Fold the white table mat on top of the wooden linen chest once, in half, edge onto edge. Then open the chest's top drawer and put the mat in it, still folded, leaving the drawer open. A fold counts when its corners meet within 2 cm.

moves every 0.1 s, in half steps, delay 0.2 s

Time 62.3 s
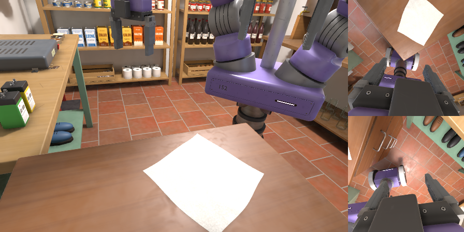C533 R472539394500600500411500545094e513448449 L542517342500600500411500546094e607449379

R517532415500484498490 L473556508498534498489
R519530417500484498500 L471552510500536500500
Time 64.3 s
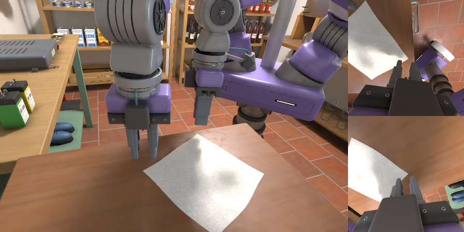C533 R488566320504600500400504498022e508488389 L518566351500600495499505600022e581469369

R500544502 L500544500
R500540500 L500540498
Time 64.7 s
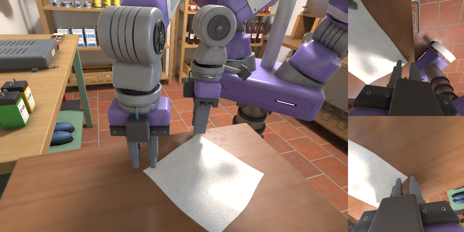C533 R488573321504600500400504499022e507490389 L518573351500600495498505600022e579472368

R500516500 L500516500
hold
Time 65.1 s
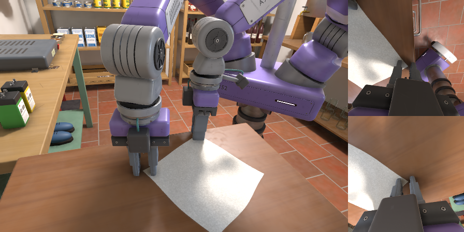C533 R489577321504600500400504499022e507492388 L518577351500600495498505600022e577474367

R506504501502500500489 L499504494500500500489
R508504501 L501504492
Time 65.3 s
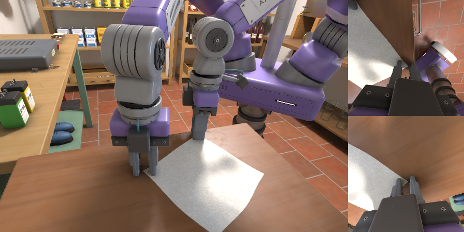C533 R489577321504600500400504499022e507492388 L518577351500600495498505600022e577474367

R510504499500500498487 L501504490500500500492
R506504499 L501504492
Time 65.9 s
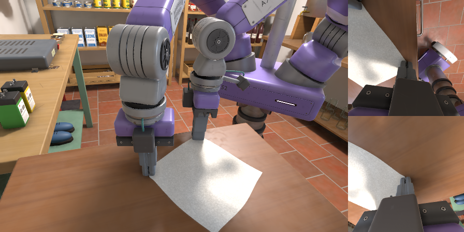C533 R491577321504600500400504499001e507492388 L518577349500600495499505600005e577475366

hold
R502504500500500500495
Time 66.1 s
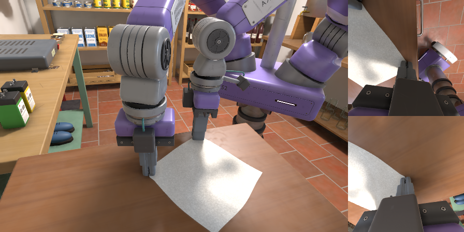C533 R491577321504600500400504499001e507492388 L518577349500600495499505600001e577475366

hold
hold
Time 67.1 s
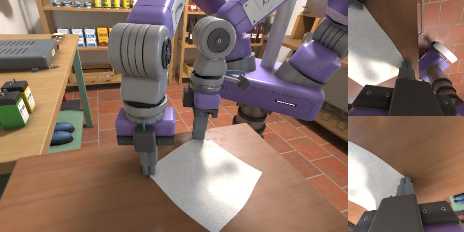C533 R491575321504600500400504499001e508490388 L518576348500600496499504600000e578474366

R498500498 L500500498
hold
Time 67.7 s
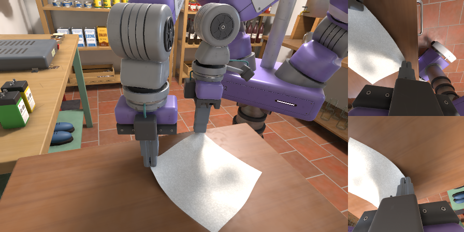C533 R491571321504600500400504499001e508488389 L518571348500600495499505600000e579472367

R517428538502526502500 L538428513502526500500
R523412547501530504500 L547412516502530500500
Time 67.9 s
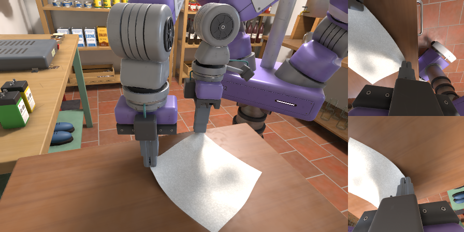C533 R491571321504600500400504499001e508488389 L518571348500600495499505600000e579472367

R523416547500530502500 L546418514504530497500
R518418546502530502500 L542420511504530497500
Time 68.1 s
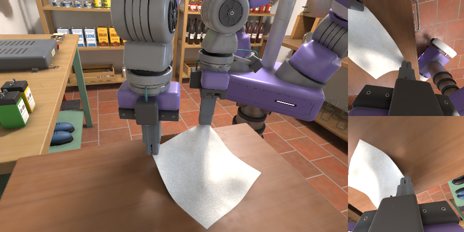C533 R493563325503600500400503508001e509480393 L522563349499600496508504600000e585467367

R523418547502530502500 L540418513504530497500
R525416549502530502500 L542416512504530499500
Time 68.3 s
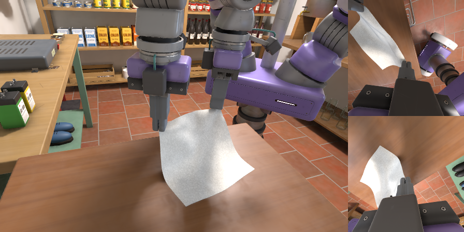C533 R495553330502600499402502520001e511471399 L527554351499600497520503598000e592461368

R524424545502528502500 L540424509502528500500
R519466520502520502500 L529466494502520498500
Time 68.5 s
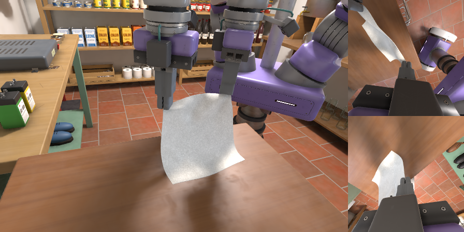C533 R498544335501600499405501531001e514464405 L532544352500600499531501595000e599457369

R517510492502512500500 L521510479502512498500
R517532461 L518532457
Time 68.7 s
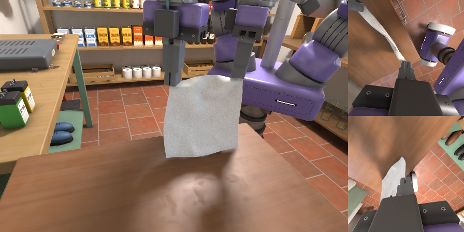C533 R500536340500600500409500541001e516458411 L536536353499600499541501591000e606454371

R519536445 L519536443
R519540443 L518540441
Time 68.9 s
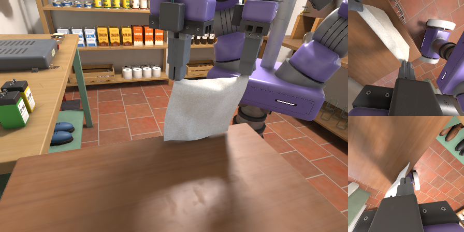C533 R502536340500600500411500546001e517458410 L539536351500600500546500589000e607454370

R517548445 L517548445
R515556449 L514556452
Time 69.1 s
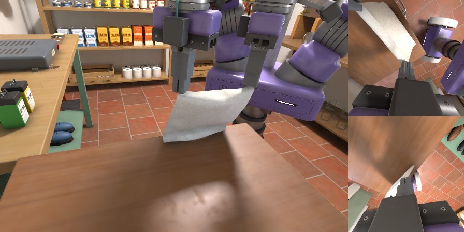C533 R504539336500600501411500546001e518462405 L540539347500600500546500589000e607455367

R512560458 L513560460
R507560475 L509560475
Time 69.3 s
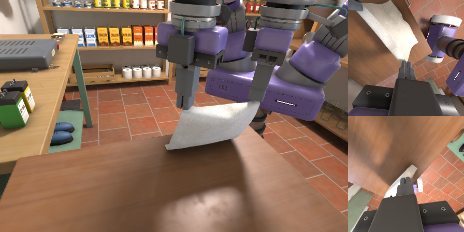C533 R506545328500600501411500546001e519467399 L543545339500600500546500589000e607458364

R499558496 L501556496
R491548525 L491548523
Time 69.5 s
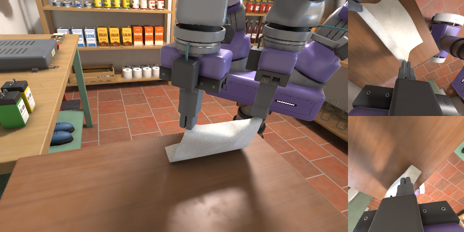C533 R508552323500600501411500546001e520472393 L544552334500600500546500589000e606461361

R486538546 L486538546
R485532552 L483534555
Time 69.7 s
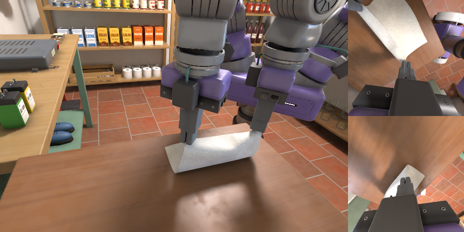C533 R508559322500600501411500546001e519475391 L544559334500600500546500589000e604463359

R486530546 L486530546
R490520528 L491520525
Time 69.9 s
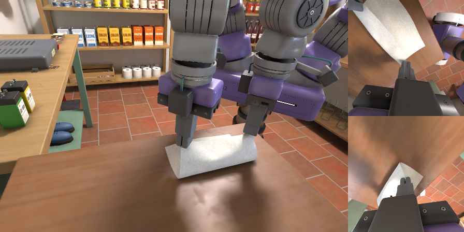C533 R507563327500600501411500546001e518473394 L543563338500600500546500589000e602463360

hold
hold
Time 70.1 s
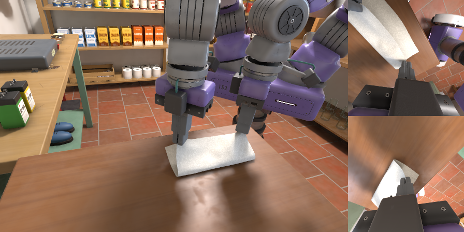C533 R505566332500600500411500546001e516471396 L541566344500600500546500589000e599464361

hold
hold
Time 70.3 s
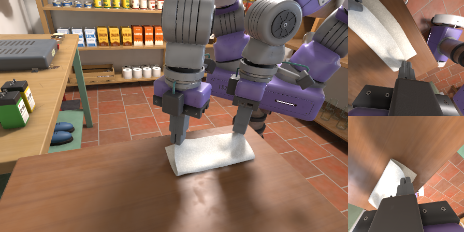C533 R504567333500600500411500546001e515471397 L541567345500600500546500589000e598464361

R493512509500498500500 L492512513500498500500
R486524518500494500500 L485524526500494500500
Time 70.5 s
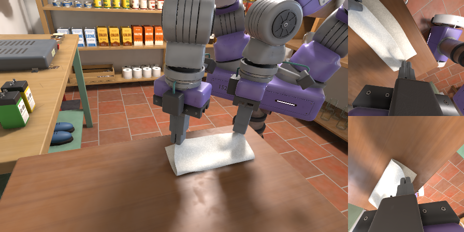C533 R504567333500600500411500546001e515471397 L541567345500600500546500589000e599464361

R483528522500494500500 L482528531500494500500
R487526520500496500500 L483526526500494500500
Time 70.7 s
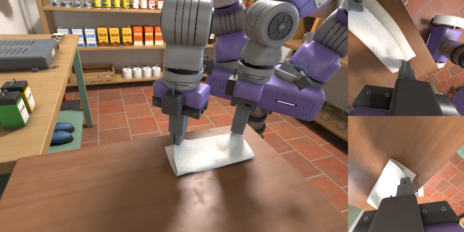C533 R504569335500600501410500545001e515471397 L540569347500600500545500589000e598464361

R492524513 L491524519
R495522509500498500514 L495522511500500500515
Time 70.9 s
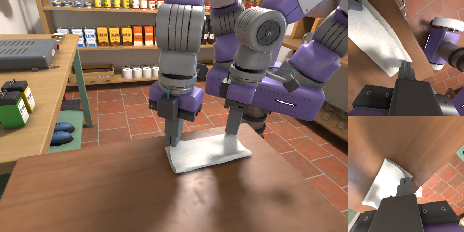C533 R502572337500600501410500543001e514471398 L538572350500600500543500590000e595465362

R497514504 L499512504
hold
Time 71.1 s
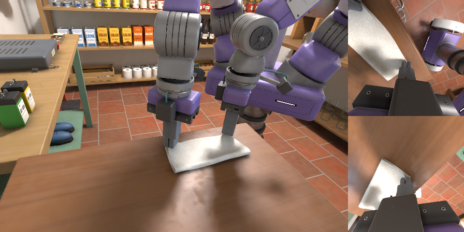C533 R501575339500600500409500542001e513472398 L537575352500600500542500591000e592466362

L500500500
hold
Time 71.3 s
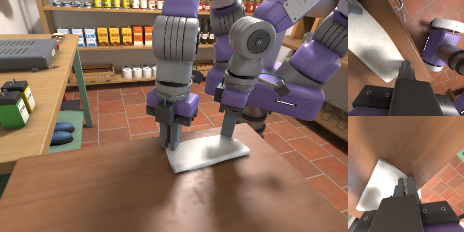C533 R501576339500600500409500542015e512472397 L537576352500600500542500591005e591467362

hold
R500492500500500500508 L500494500500500500508
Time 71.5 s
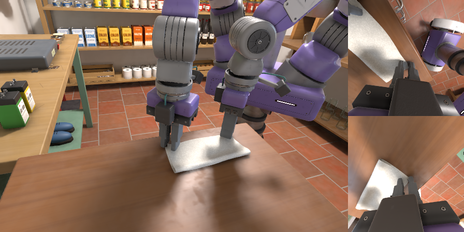C533 R501576339500600500409500542015e512472397 L537576352500600500542500591015e591467362

R500456500 L500456500
R502424500 L500424500
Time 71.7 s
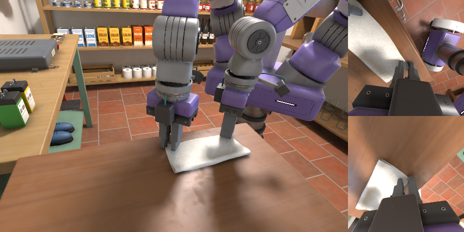C533 R501576339500600501409500542022e512472397 L537576352500600500542500591022e591467362

R502442502 L500442502
hold
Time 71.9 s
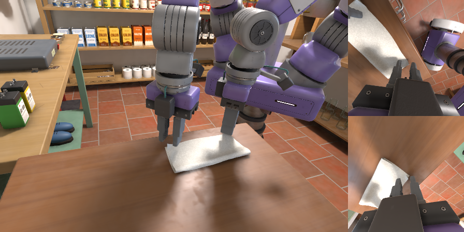C533 R500569339500600500409500542023e513470399 L536569352500600500542500591023e593465363

L500502498
hold
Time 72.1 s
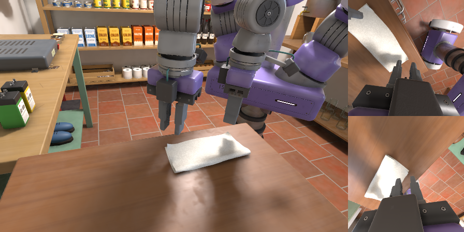C533 R501564339500600500409500541023e513467402 L537564352500600500542500591023e596462364

hold
hold
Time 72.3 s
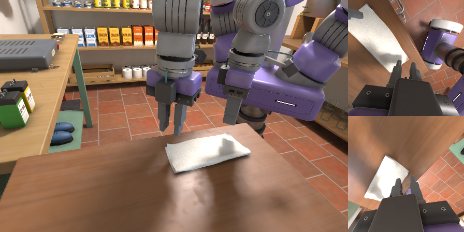C533 R501565339500600500409500541023e513467402 L537565352500600500542500591023e596462364

R489506520491510493504
R477510541480518485507
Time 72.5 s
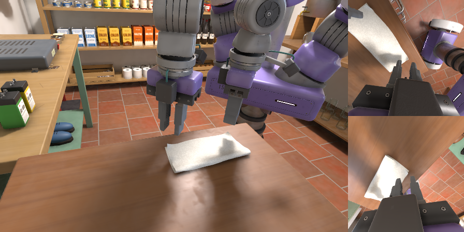C533 R501565339500600500409500542023e513467402 L537565352500600500542500591023e596462364

R471510552477520481500
R472510550477520481511
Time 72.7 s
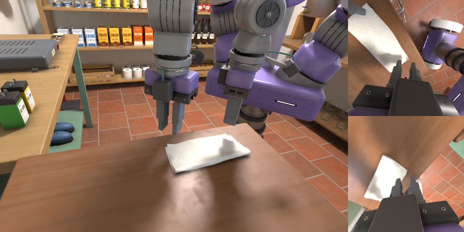C533 R499566342504600496411505546023e512466404 L537565352500600500542500591023e596462364

R474512546479520481500
R474512546479520479503
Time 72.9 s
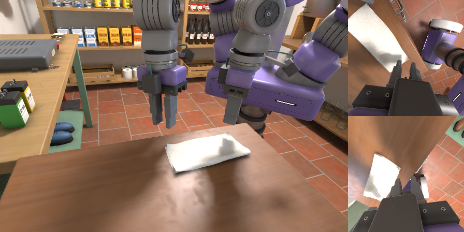C533 R497566346509599488415514550026e507464411 L537565352500600500542500591023e596462364

R476516544477520479500
R477520537477520481500
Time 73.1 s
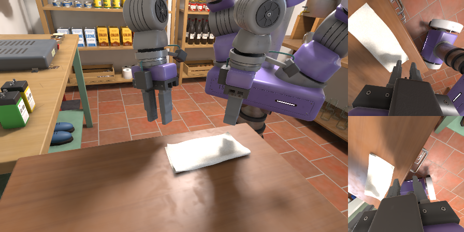C533 R493568353516596477422527556037e502463418 L537565352500600500542500591023e596462364

R480526531479520481500
R483532524479520481500
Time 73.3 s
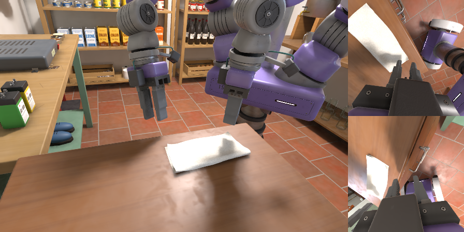C533 R490570357522592467429538559037e497464426 L537565352500600500542500591023e596462364

R486540518477520481500
R488544514477520481503
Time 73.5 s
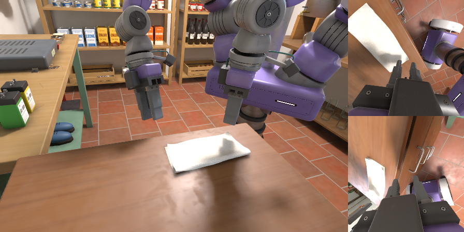C533 R488573360525587458437547561037e492466432 L537565352500600500542500591023e596462364

R491548507479520481500
R492552503479520481500
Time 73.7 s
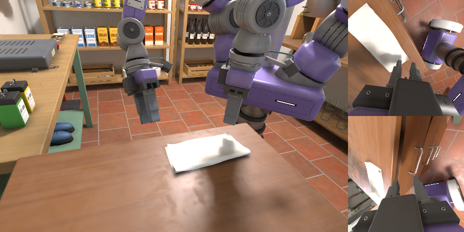C533 R487578362528581449445557561037e486472438 L537565352500600500542500591023e596462364

R494556499477520481500
R494558497477520481500
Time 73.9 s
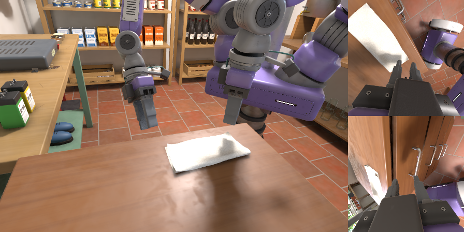C533 R486583363529575441454566560040e479480444 L537565352500600500542500591023e596462364

R494558497477522481500
R496556497478520483500
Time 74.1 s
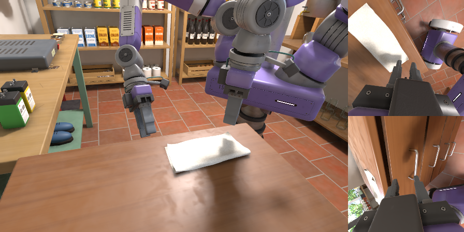C533 R485590363530567432464574557040e473492452 L537565352500600500542500591023e596462364

R499550490482518484500
R502544482486514488500
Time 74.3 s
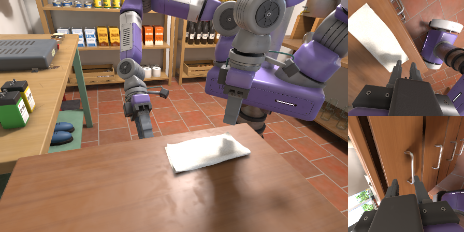C533 R485596362529559425475581553040e470506459 L537565352500600500542500591023e596462364

R506536473491508493500
R510530468
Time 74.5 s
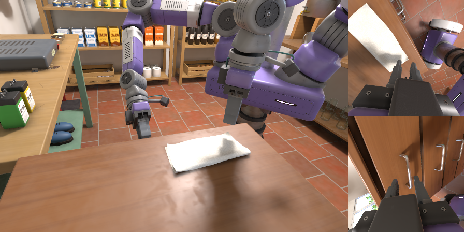C533 R485601361527552419483585549040e469520465 L537565352500600500542500591023e596462364

R511526464
R512524466
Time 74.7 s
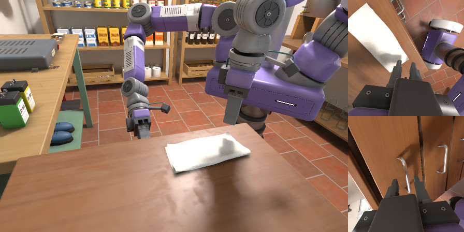C533 R485605357526550417485587547040e470528466 L537565352500600500542500591023e596462364

R507514479
hold
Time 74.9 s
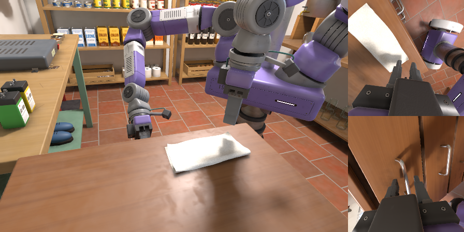C533 R487608353526550417485587547040e470532462 L537565352500600500542500591023e596462364

hold
R500498500500500500460
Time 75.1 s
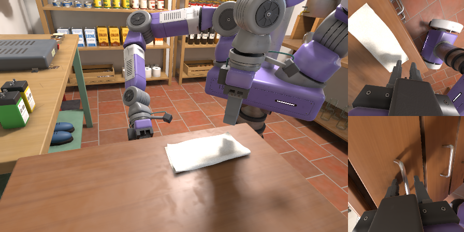C533 R487609352526550417485587547040e470535460 L537565352500600500542500591023e596462364

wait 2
R502500500
hold
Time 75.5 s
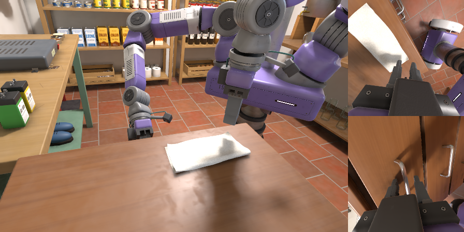C533 R487609352526550417485587547040e469534460 L537565352500600500542500591023e596462364

hold
R500498498
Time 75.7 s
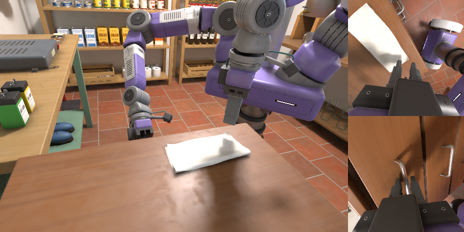C533 R487609352526550417485587547017e470534460 L537565352500600500542500591023e596462364

hold
R498498502
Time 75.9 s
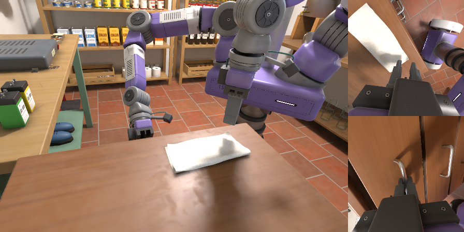C533 R487609352526550417485587547010e470535460 L537565352500600500542500591023e596462364

R492498519
R486498542
R477498568
